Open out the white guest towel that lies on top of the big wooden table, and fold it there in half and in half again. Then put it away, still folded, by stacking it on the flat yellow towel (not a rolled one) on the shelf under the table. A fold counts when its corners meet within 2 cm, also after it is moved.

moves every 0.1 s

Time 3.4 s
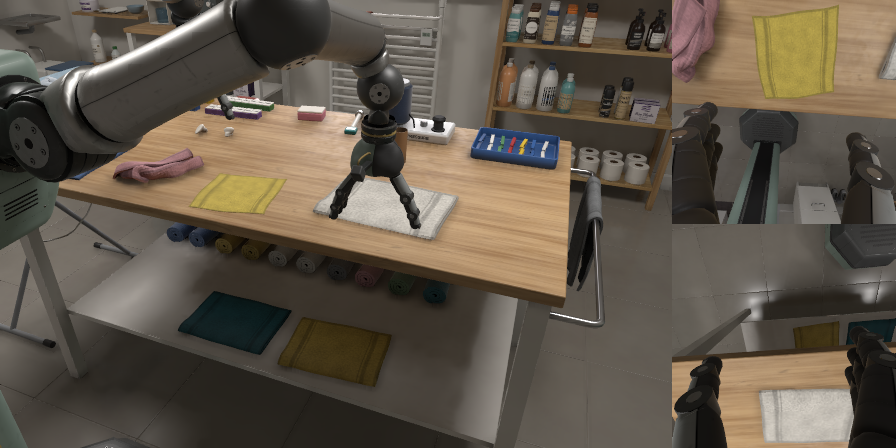C531 R517617460500600500407500537126t500425645i523574647m500574647r477574647e485522396 L422594537499600499593500463126t500576645i523426647m500426647r477426647e349506504

R499499499 L498499499
R500498505t500503500i500496500m500496500r500496500 L497497503502500499500
R501498515501500500500t500507500i500493500m500493500r500493500 L494493509504500497500
R503498525501501500500t500510500i500490500m500490500r500490500 L491488518507500494500
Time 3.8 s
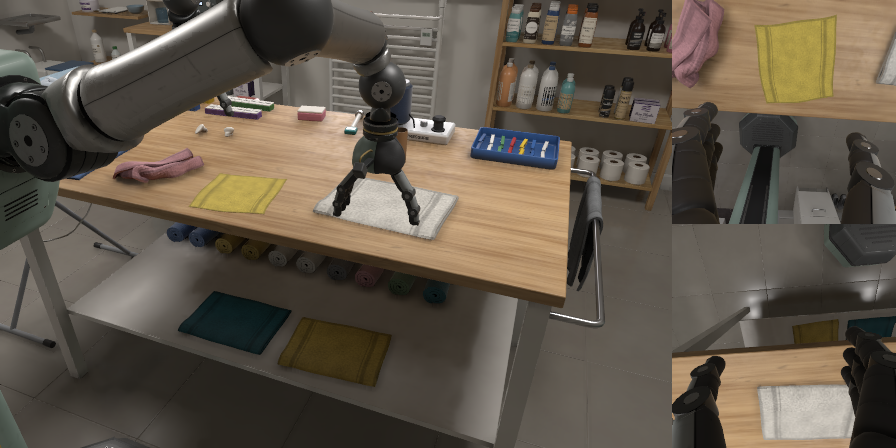C531 R518617464500600501407499537121t500429646i523568647m500568647r477568647e485522399 L421592540502600504593499463126t500576645i523426647m500426647r477426647e347505505

R504497533502501500500t500510500i500490500m500490500r500490500 L487483526510500492500
R504497537502501500500t500509499i500490499m500490499r500490499 L485479531512500491500
R505496538502501499500t500507499i500490499m500490499r500490499 L484478532514500490500
R506497538503501499500t500506500i500496500m500496500r500496500 L484478532514500490500
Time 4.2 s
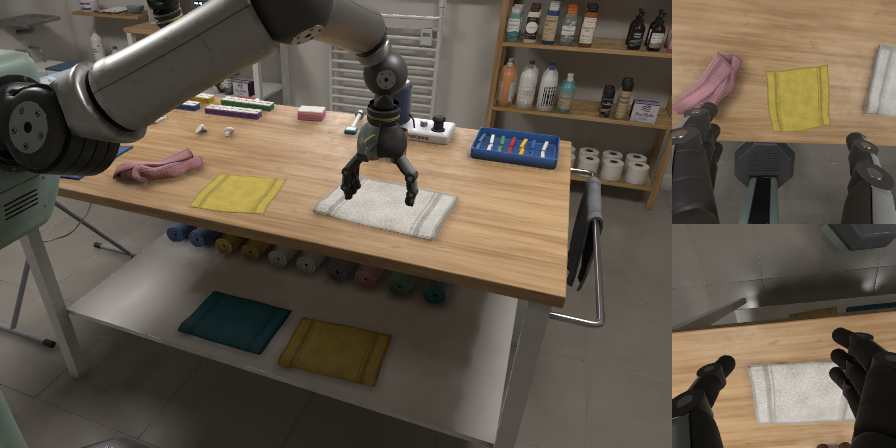C531 R521616481500600503408499538098t500440645i523555646m500555646r477555646e485520413 L415583554516596523592493462126t500576645i523426647m500426647r477426647e334498507

R506497538503501500500t500506500i500497500m500497500r500497500 L484478533514500490500
R506497538502501500500t500502501i500495500m500495500r500495500 L485478533514500490500e471497512
R506497538502501500500t500497500i500498500m500498500r500498500 L485478533514500490500e470500513
R505497538503501500500t500500499 L484479534514499490500e470503514
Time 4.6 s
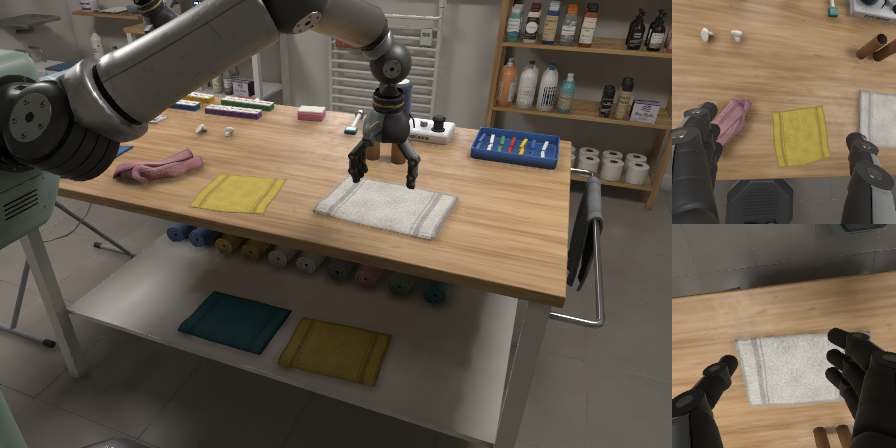C531 R524616499499600506408497540093t500441646i523552646m500552646r477552646e484520430 L409574570530586542591487460126t500576645i523426647m500426647r477426647e319495511

R505497538503501500500t500503499 L484478534514499490500e470505514
R505497537502501500500t500510500i500496500m500496500r500496500 L484479533514500490500
R505497537502501499500t500503500i500501500m500501500r500501500 L485479532514500490500
R505496537503501499500i500501500m500501500r500501500 L484479532513500490500e472511516
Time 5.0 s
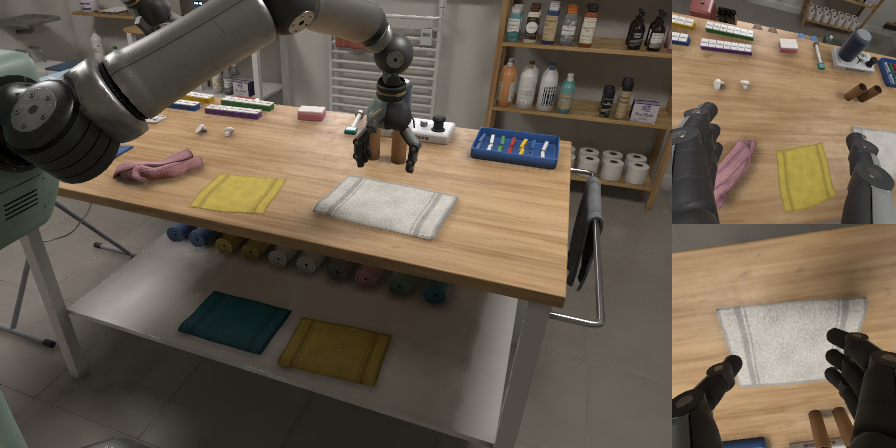C531 R526615516499600509409496541087t500446645i523552647m500552647r477552647e480523446 L404564585542569558589483457126t500576645i523426647m500426647r477426647e306496516

R505496536 L485481531513500491500e471520522
R504497529502501500500 L487484527511500492500e477519519
R502498518e494518523 L490489520508500494500e486512510
R501498507e498514513 L494492510505500497500e494506505
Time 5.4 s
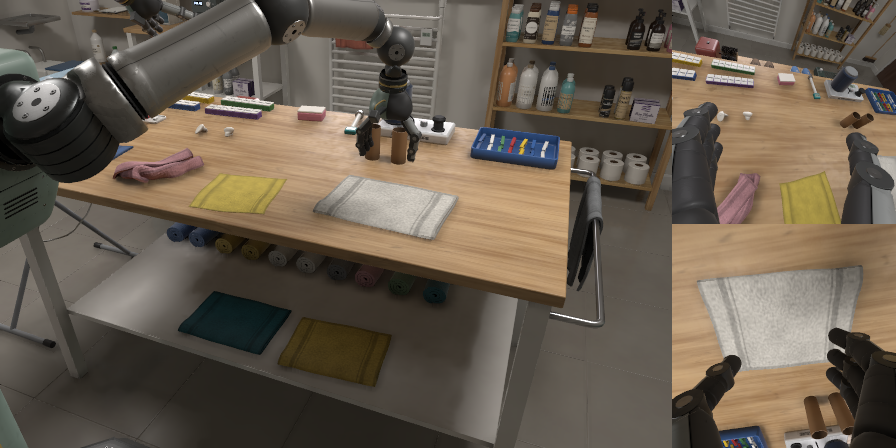C531 R528615527499599511410494542089t500445645i523553647m500553647r477553647e476530459 L399558597549556567587480454126t500576645i523426647m500426647r477426647e294502522

hold
R499499498
hold
hold
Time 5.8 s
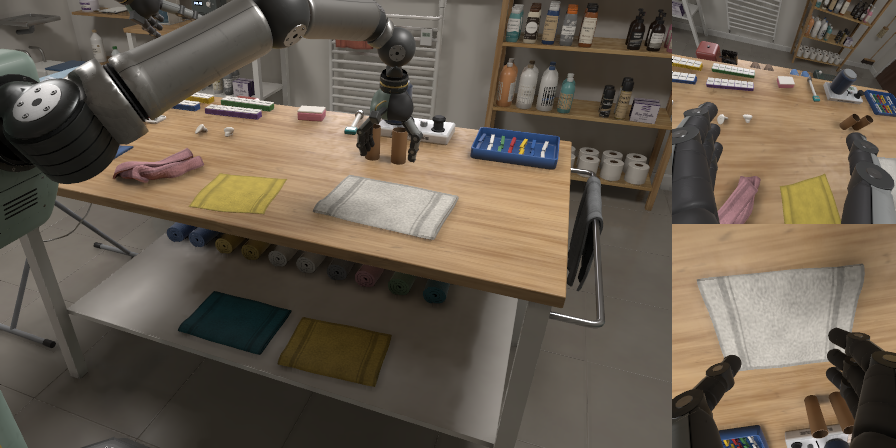C531 R529615527499599511410494542089t500445645i523553647m500553647r477553647e476531460 L399557596549555568586480454126t500576645i523426647m500426647r477426647e294503523

hold
R498498499
R497497498 L497499499
R496497498
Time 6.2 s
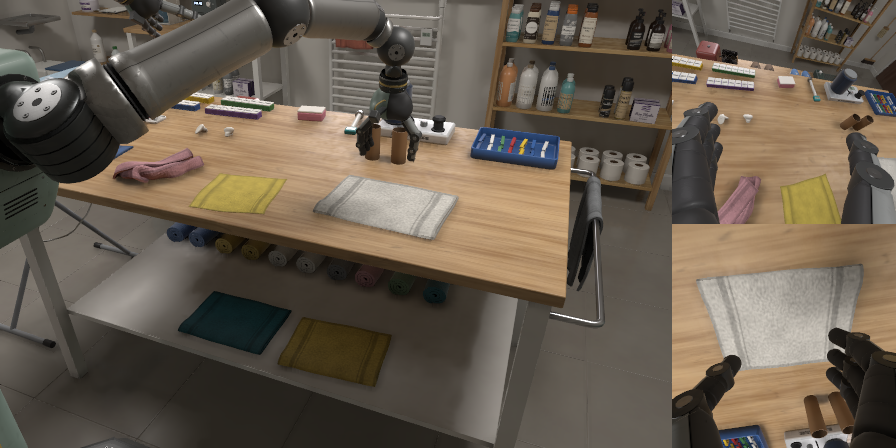C531 R528614527499599511409494542089t500445645i523553647m500553647r477553647e476530460 L399558597549555568586480454126t500576645i523426647m500426647r477426647e294503523

L497498499
hold
hold
hold
R499502499e498507504 L498503499e502505501
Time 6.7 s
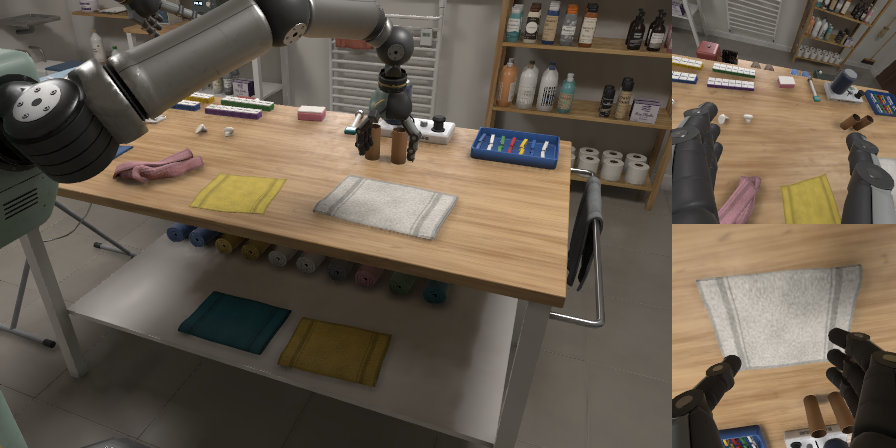C531 R528614527499599511410494542089t500445645i523553647m500553647r477553647e476530459 L399557597549555568586480454126t500576645i523426647m500426647r477426647e293503523

R498508499e498513504 L498509499e502511501
R498515499e499520504 L499516499e502518502
R499521499e499524504 L499521500e502522503
R499525499e500526504 L498525500e502524503
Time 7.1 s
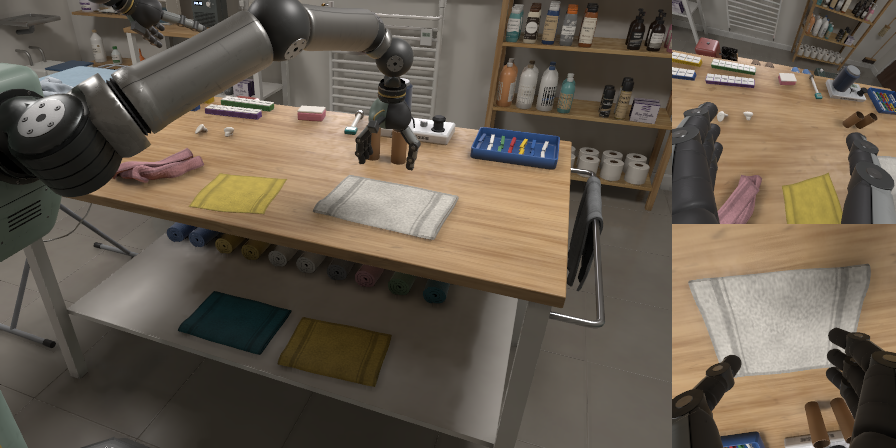C531 R528621527499599511409494542089t500445645i523553647m500553647r477553647e476537460 L399565597549555568586480454126t500576645i523426647m500426647r477426647e293509523

R498522499e499524503 L498522499e502523502
R498519499e499523503 L499519499e502522502
R498517499e499523504 L498518499e502521502
R498518499e499523504 L498519499e502521501
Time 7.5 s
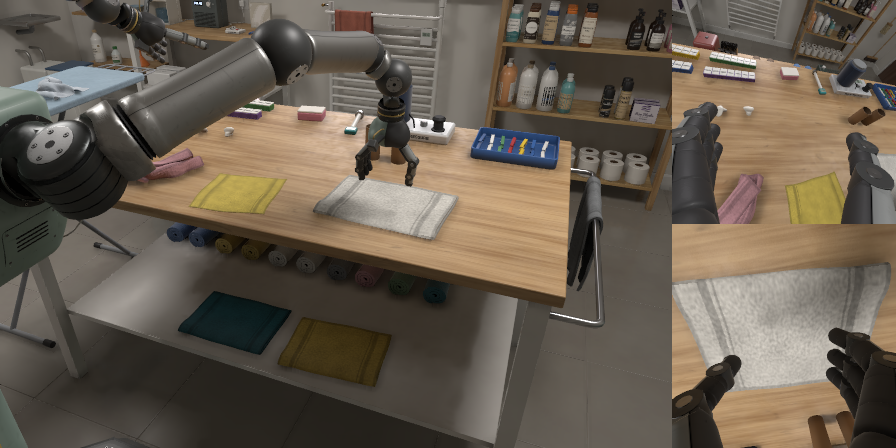C531 R528631527499599511409494542089t500445645i523553647m500553647r477553647e477546459 L399574597549555568586480454126t500576645i523426647m500426647r477426647e293519523

R499518499e498522504 L499518499e502521501
R499517499e498522504 L499518499e502521501
R498518499e499523504 L498519499e502521501
R498518499e499523503 L498518499e502521501
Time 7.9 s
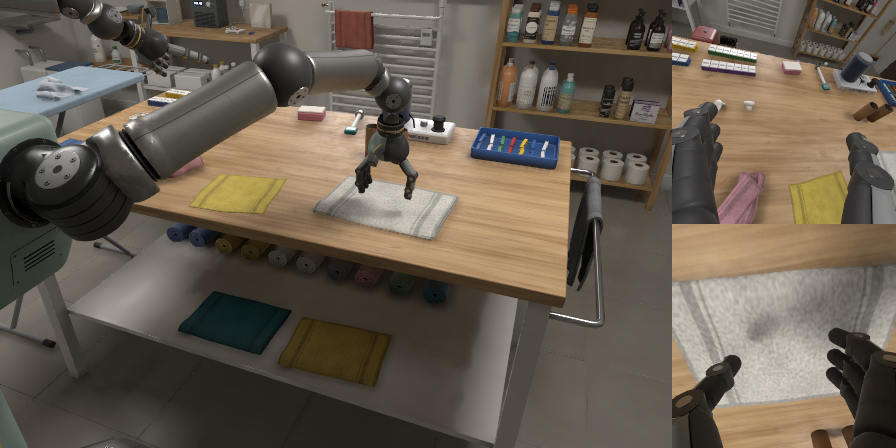C531 R528640527499599511409494542089t500445645i523553647m500553647r477553647e477555460 L399583597549555568586480454126t500576645i523426647m500426647r477426647e293527523

R498516499e498522504 L499516499e502521500
R499509499e497517504 L499509500e502517500
Le502508500
L498499499
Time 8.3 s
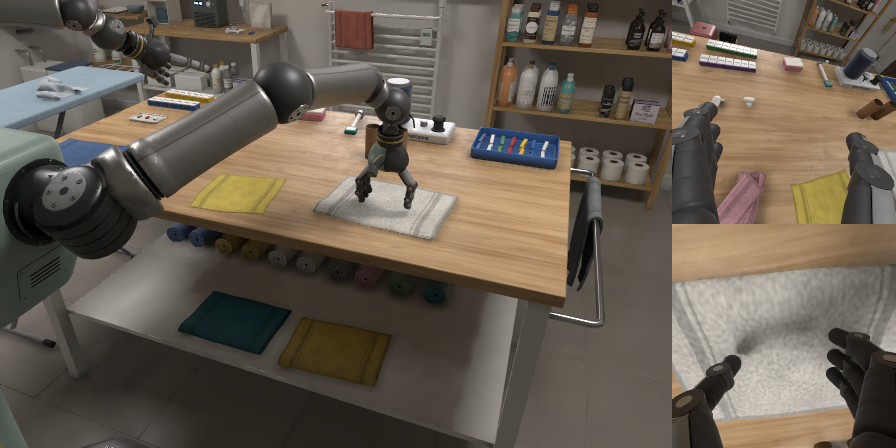C531 R528645527499599511409494542089t500445645i523553647m500553647r477553647e476561460 L399588597549555568586480454126t500576645i523426647m500426647r477426647e293534522

hold
hold
R498500499
R498500499
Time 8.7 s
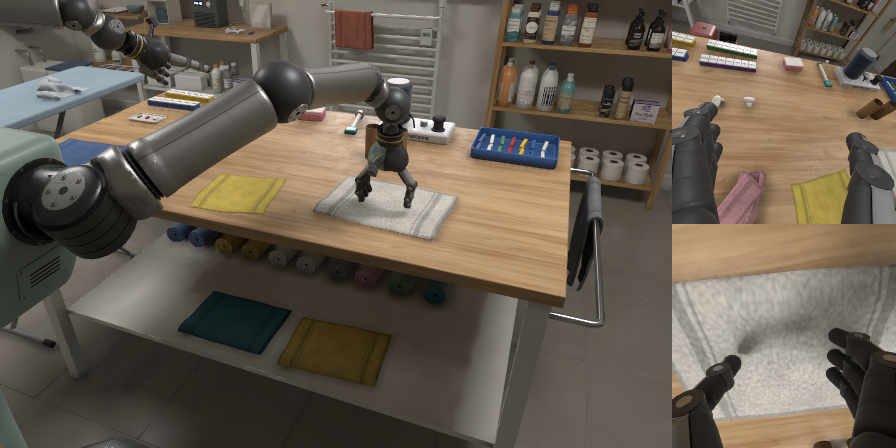C531 R528645527499599511409494542089t500445645i523553647m500553647r477553647e476561460 L399588597549555568586480454126t500576645i523426647m500426647r477426647e293533523

R499502499
R499504499
R499505499
R499505499
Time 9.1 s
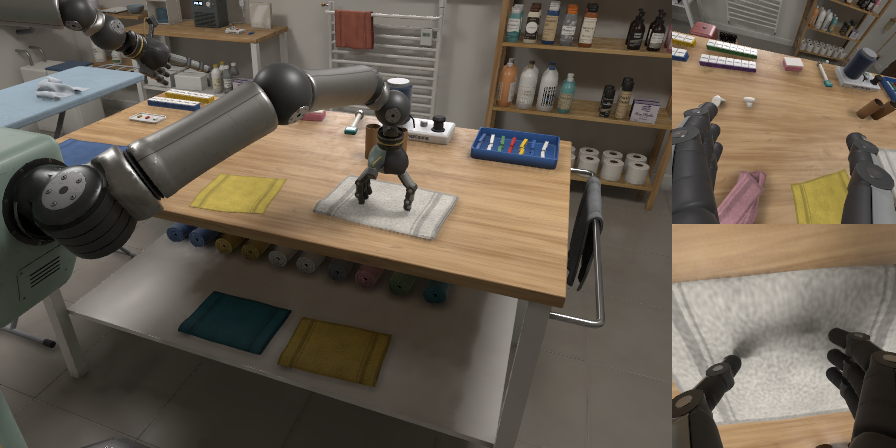C531 R528646527499599511410494542089t500445645i523553647m500553647r477553647e476562460 L399588597549555568586480454126t500576645i523426647m500426647r477426647e293533523

R499504499
R499504499
R499503499
R498503499
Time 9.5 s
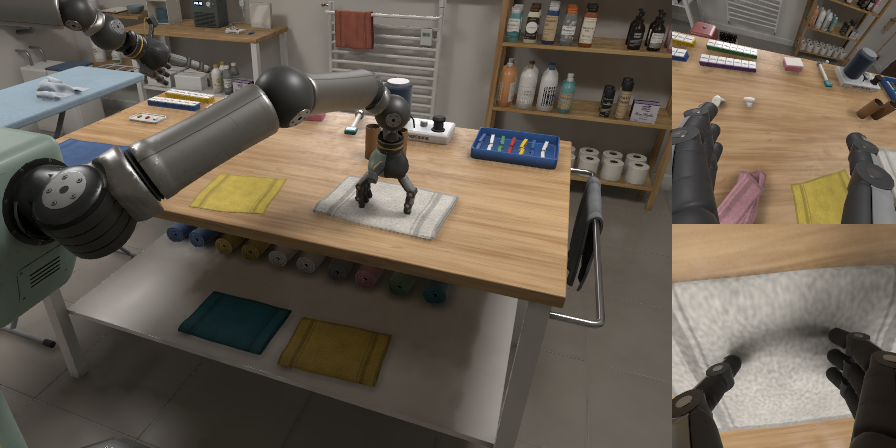C531 R528649527499599511410494542089t500445645i523553647m500553647r477553647e477563460 L399588597549555568586480454126t500576645i523426647m500426647r477426647e293533523

R498504499
R499505499
R499498499
hold
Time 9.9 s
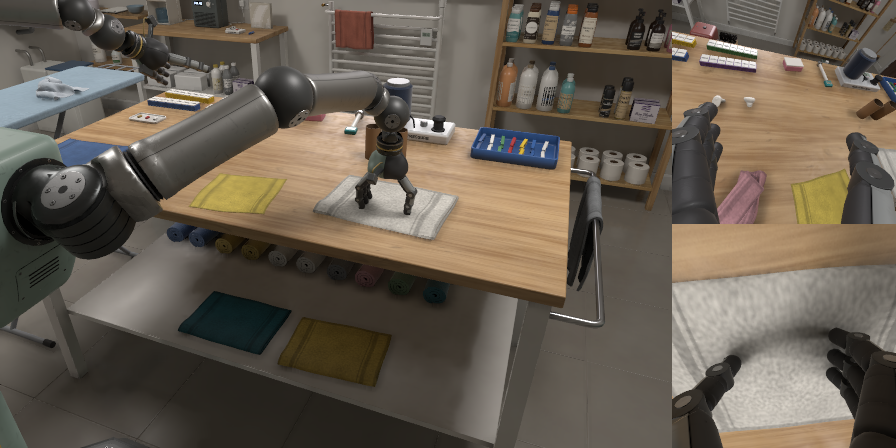C531 R528649527500599511409495542090t500445645i523553647m500553647r477553647e477563460 L398588597549555568586480454126t500576645i523426647m500426647r477426647e293533523

hold
hold
R498499499
hold
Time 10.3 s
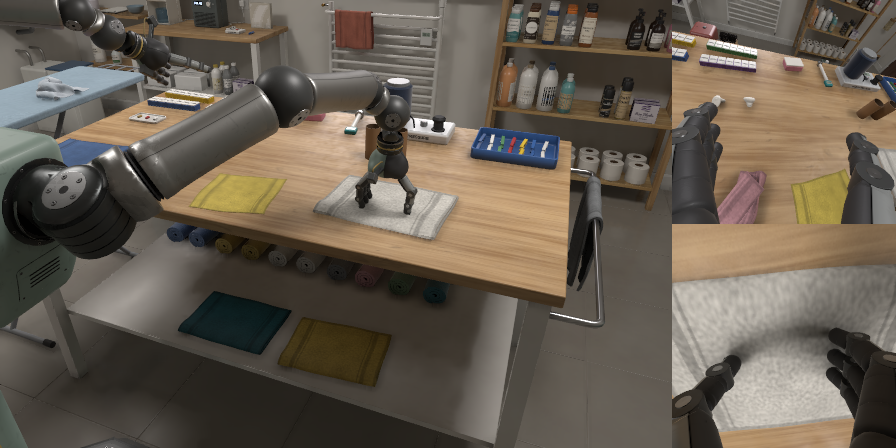C531 R528649527499599511410495542090t500445645i523553647m500553647r477553647e477563460 L399588597549555568586480454126t500576645i523426647m500426647r477426647e293533523

R498500498500502500500
R498501497500508501500
R498501495499513501500
R497501494499516501500
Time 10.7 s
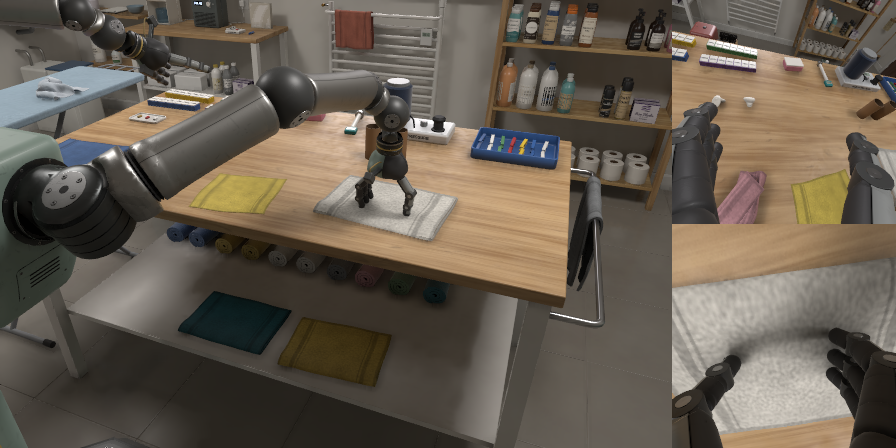C531 R528649526500599511414495551090t500445645i523553647m500553647r477553647e477563459 L399588597549555568586480454126t500576645i523426647m500426647r477426647e293533523

R497501494499518501500
R497501493499519501500
R497502493499519502500
R498502493499519502500
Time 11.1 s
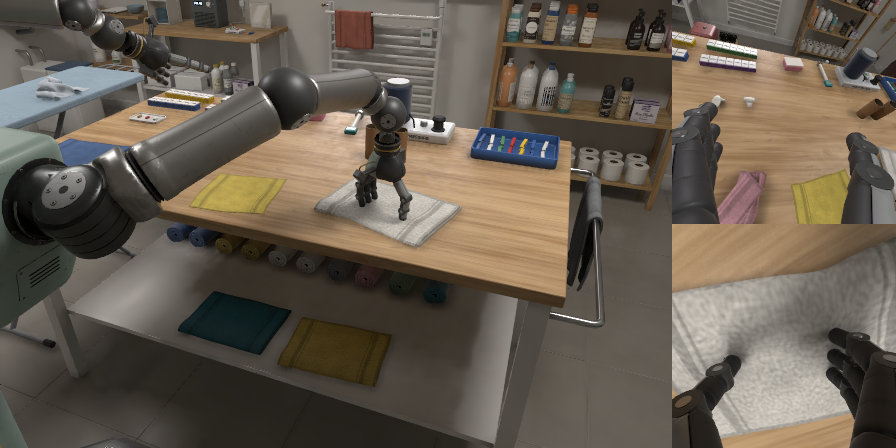C531 R527649524501600509431495573089t500445645i523553647m500553647r477553647e478563458 L399588597549555568586480454126t500576645i523426647m500426647r477426647e293533523

R498502494499519501500
R498502494499519501500
R498502494499519502500
R499502495500519502500i500501500
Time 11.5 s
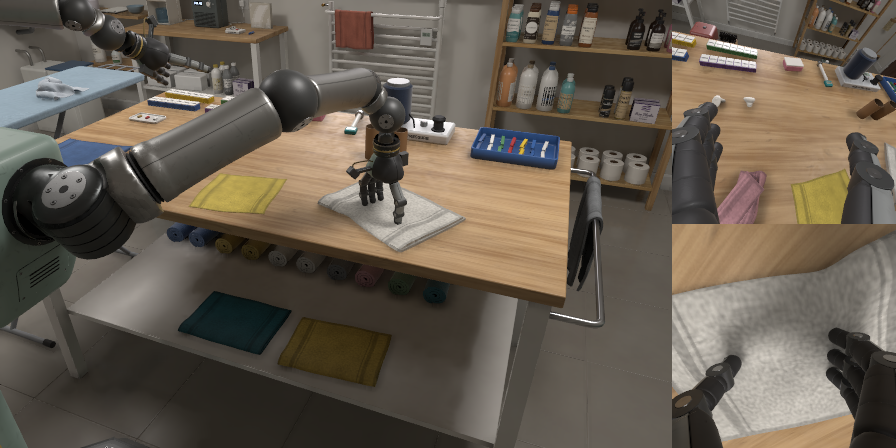C531 R527649522502600506454495589089t500446645i523553647m500553647r477553647e479564458 L399588597549555568586480454126t500576645i523426647m500426647r477426647e293533523

R499502496500519501500
R499502495500519501500
R499502495500519502500
R500502495500519502500t500499500
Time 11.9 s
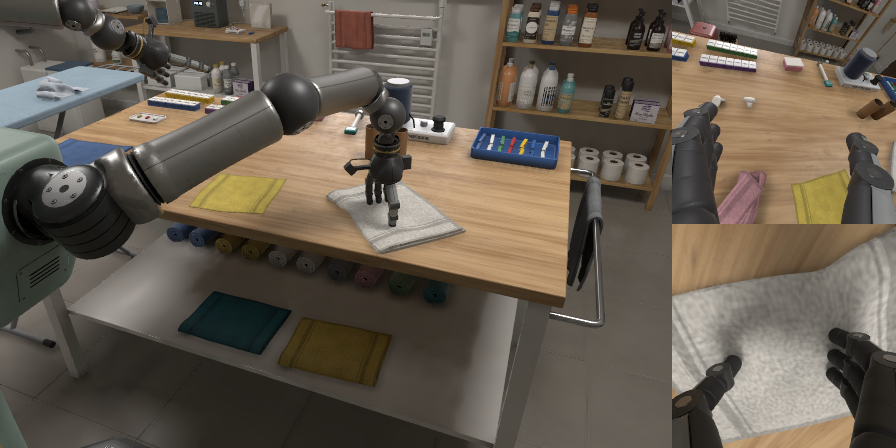C531 R527649521502600505481495598089t500446645i523553647m500553647r477553647e479565458 L399588597549555568586480454126t500576645i523426647m500426647r477426647e293533523

R500501496500519501500
R500502496500519501500
R501502496500520501500
R501501495500520501500t500498500
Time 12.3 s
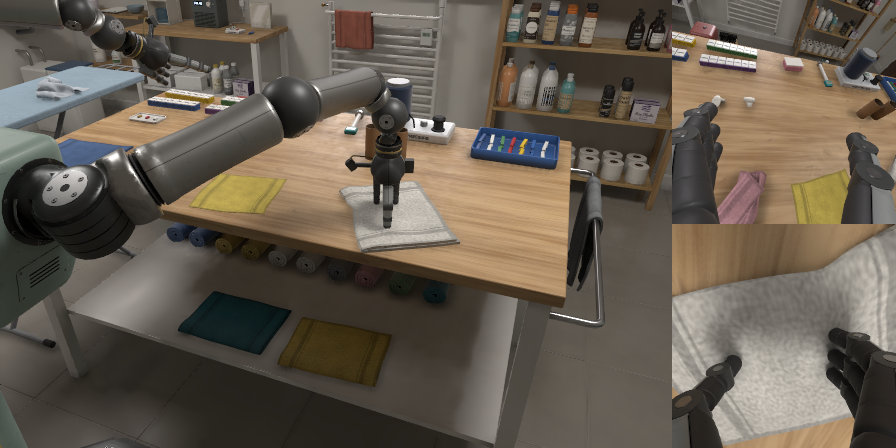C531 R528649519502600504509496600089t500446645i523553647m500553647r477553647e479567459 L399588597549555568586480454126t500576645i523426647m500426647r477426647e293533523

R501502496501519500500
R501502496501519500500
R501502495500519501500
R501502496500519501500
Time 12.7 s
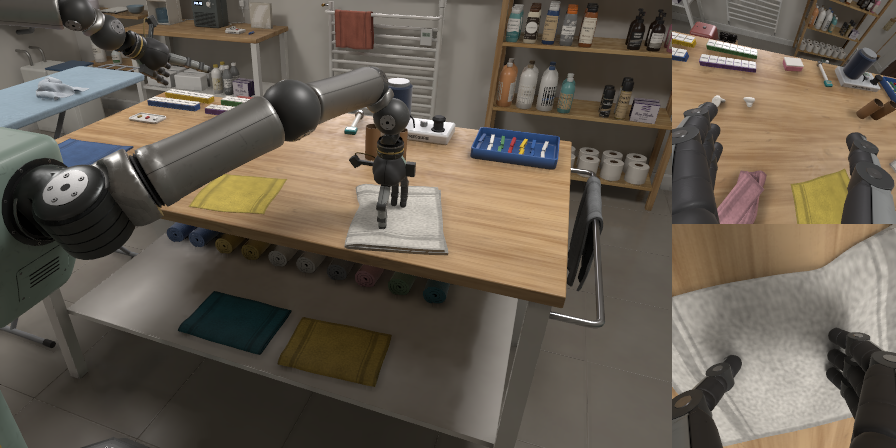C531 R529650518502600503536496593089t500446645i523553647m500553647r477553647e480568458 L399588597549555568586480454126t500576645i523426647m500426647r477426647e293533523

R500501495500516500500
R500502491501506500500
R499502487501498500500t500497500
R498502484500492500500i500501500
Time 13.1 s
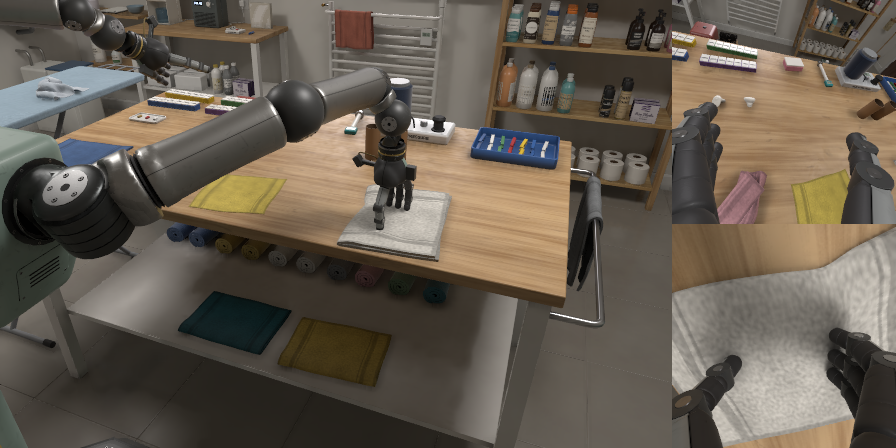C531 R529649515502600503546496589089t500446645i523553647m500553647r477553647e482567454 L399588597549555568586480454126t500576645i523426647m500426647r477426647e293533523

R497502486500491500500
hold
hold
R499502498
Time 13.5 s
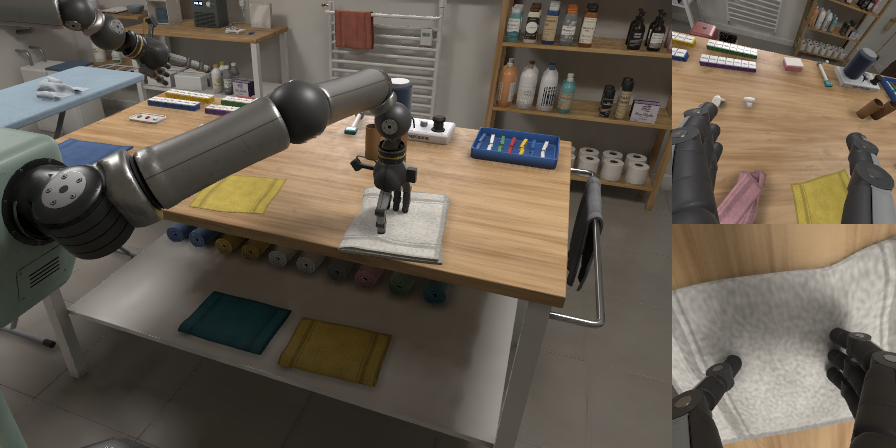C531 R529649512501600503539497592089t500446645i523554647m500553647r477553647e484566450 L399588597549555568586480454126t500576645i523426647m500426647r477426647e293533523

Rt500496500
Ri500499500
R500502497500501500500
R503502494500506500500
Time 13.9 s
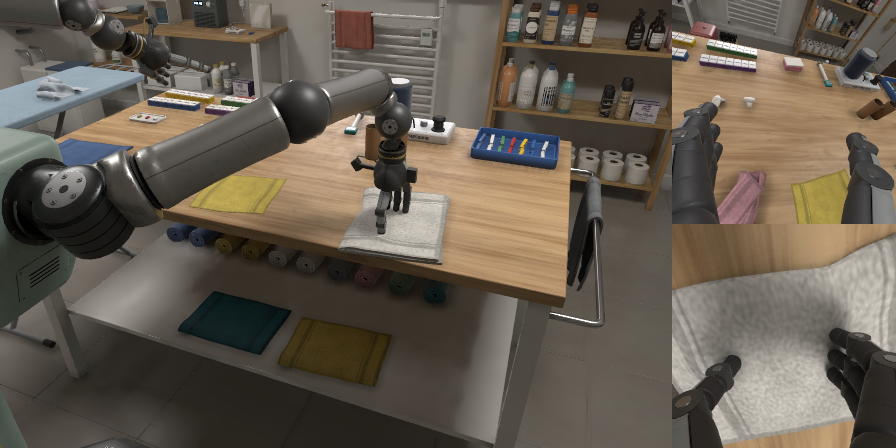C531 R529649512501600503540497591090t500445645i523553646m500553647r477553647e484566450 L399588597549555568586480454126t500576645i523426647m500426647r477426647e294533523

R505502492500510499500
R506502492500511499500
R505502493500509500500
R503502495500505500500
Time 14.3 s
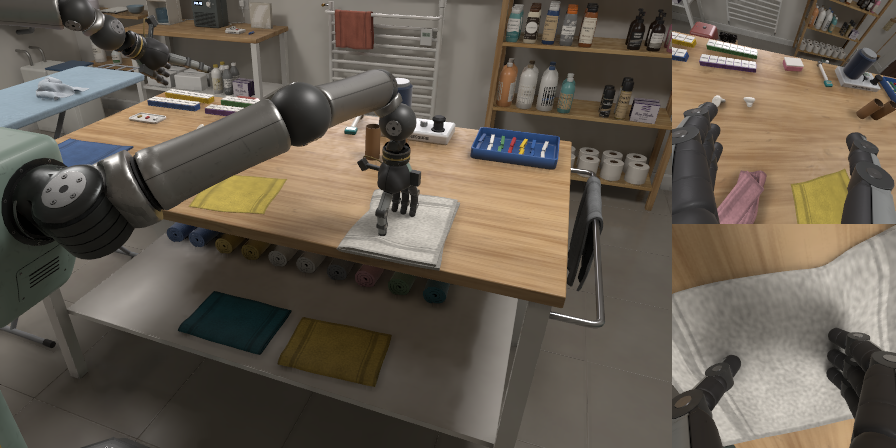C531 R531649509501600503553497585090t500445645i523553647m500553647r477553647e484567449 L399588597549555568586480454126t500576645i523426647m500426647r477426647e293533523

hold
hold
R500492498t500495500i500503500m500502500r500502500
R500484498t500492499i500506500m500506500r500505500e495489503
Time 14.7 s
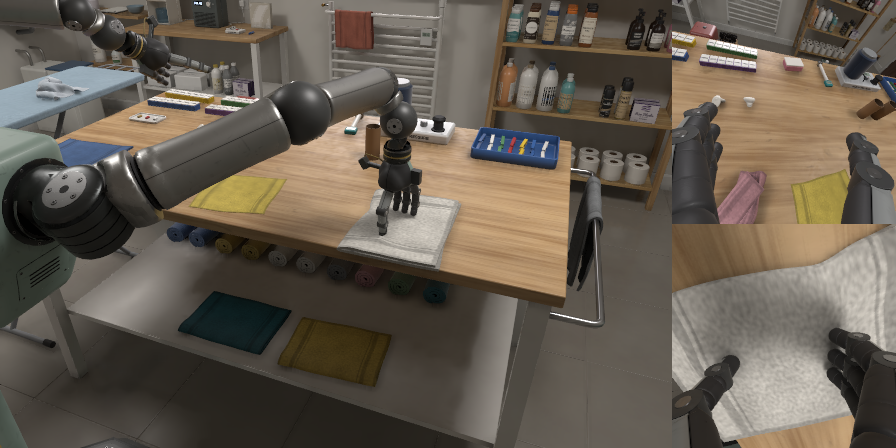C531 R532647509502600503553497585093t500443645i523554647m500554647r477554647e484566449 L399588597549555568586480454126t500576645i523426647m500426647r477426647e293533523

R499487499m500505500
R498493500t500498500i500503500m500503500r500503500
Rt500501500
hold
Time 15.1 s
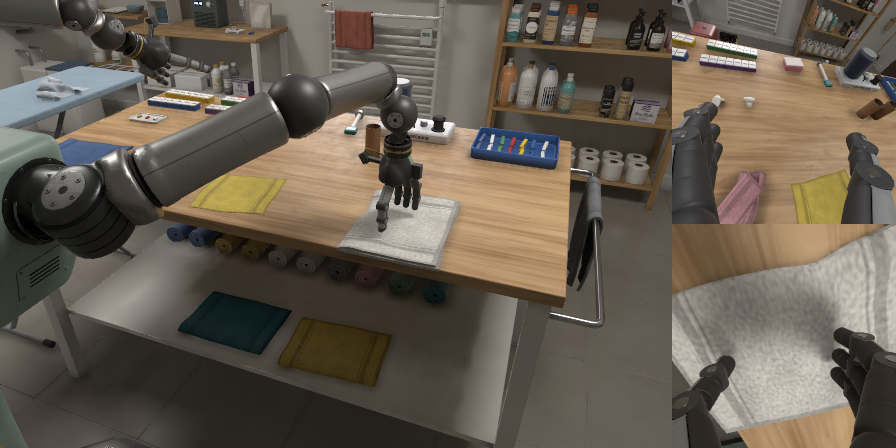C531 R532645509502600503553497585100t500440645i523558647m500558647r477558647e483563449 L399588597549555568586480454126t500576645i523426647m500426647r477426647e293533523

hold
hold
R499499498
hold
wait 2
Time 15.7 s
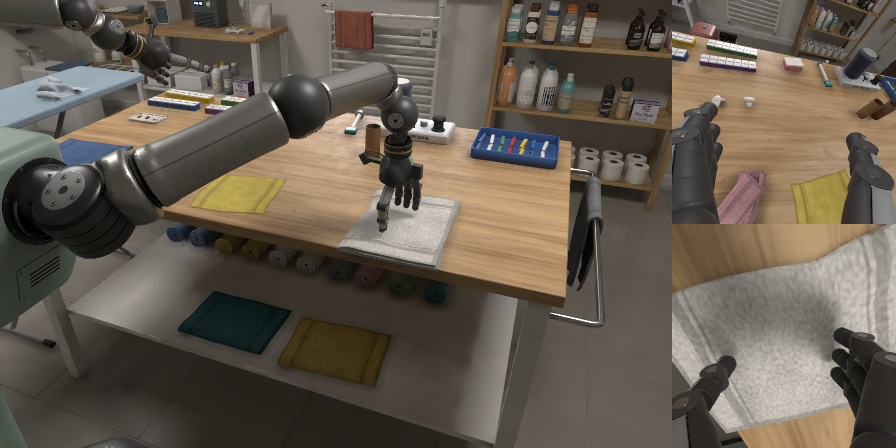C531 R532645509502600503553497585100t500440644i523558647m500558647r477558647e483563449 L399588597549555568586480454126t500576645i523426647m500426647r477426647e293533523

R508498494500498500500t500504500i500497500m500497500r500497500
R517497488500496500500t500508500i500493500m500493500r500493500e495500511
R523497485499495500500t500511500i500490500m500490500r500490500e493500513
R525496485499494500500t500510500i500489500m500489500r500489500e493503515
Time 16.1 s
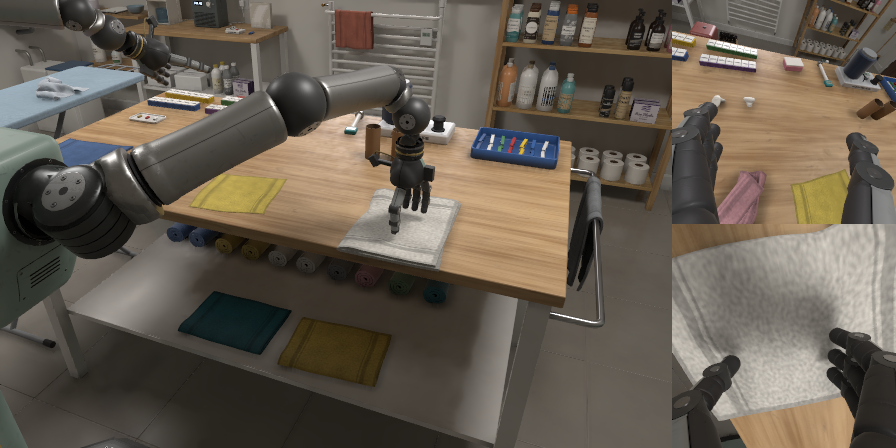C531 R539645505501600502549498587088t500446644i523552647m500552647r477552647e482563452 L399588597549555568586480454126t500576645i523426647m500426647r477426647e293533523

R526496485499494500500t500508500i500489500m500489500r500488500e494507515
R525496484499494500500i500488500m500488500r500488500e496510513
R526496484499494500500t500506500i500488500m500488500r500488500e499512509
R525497484499494500500t500507500i500495500m500495500r500495500e502514505
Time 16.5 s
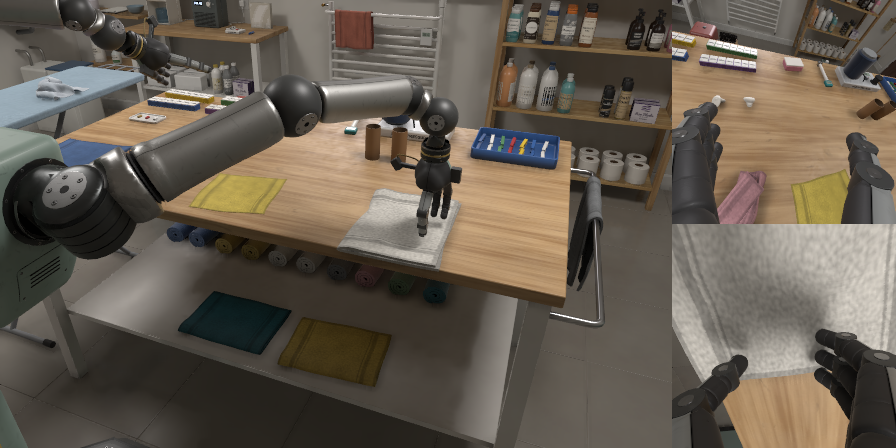C531 R551644498500600501540499591067t500453645i523538647m500538647r477538647e480566456 L399588597549555568586480454126t500576645i523426647m500426647r477426647e293533523

R516503488500496500500t500508500i500495500m500495500r500495500e503514502
R508508493500498500500t500509500e504510499
R502506497t500505500e502506500
R499501499t500505500e500504502
